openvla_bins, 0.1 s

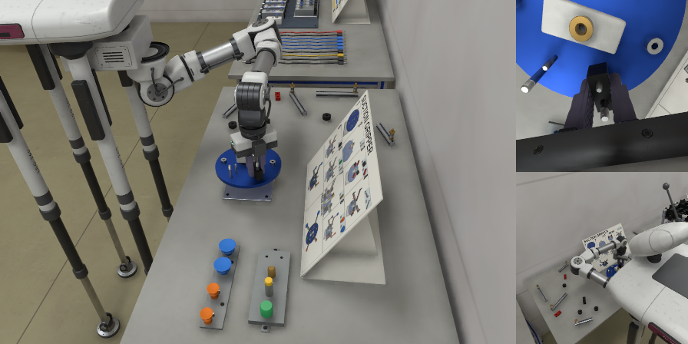R -5 -6 1135, 6 77 63, 92 -29 27, 20. Base. Camera 820, -5 -77 -63

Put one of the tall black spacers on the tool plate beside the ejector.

129 129 128 128 128 128 0 128 128 128
